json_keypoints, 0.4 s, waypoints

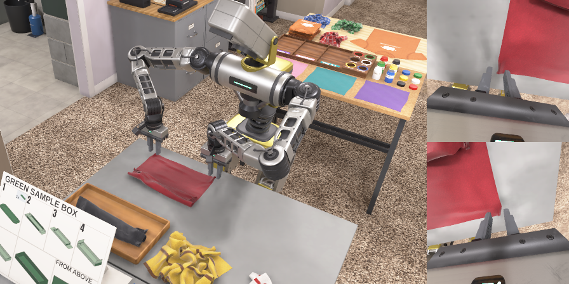R 278 -287 851, 0 0 -100, 7 -100 0, 26. L 246 -8 850, 0 0 -100, 7 -100 0, 26. Base. Camera 1328 688 1952, -67 -44 -59, -58 81 5
{"right": {"points": [278.4, -287.4, 970.6, 276.5, -264.2, 850.6, 279.9, -310.3, 850.6]}, "left": {"points": [245.8, -8.2, 970.5, 247.7, -30.7, 850.5, 244.4, 14.7, 850.5]}, "base": [0.0, 0.0, 0.000]}

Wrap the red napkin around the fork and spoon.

{"right": {"points": [278.4, -288.4, 968.7, 276.5, -263.7, 848.8, 280.0, -312.8, 848.7]}, "left": {"points": [246.6, -8.4, 968.3, 248.8, -30.9, 848.3, 245.5, 14.5, 848.3]}, "base": [-0.1, 0.0, 0.000]}
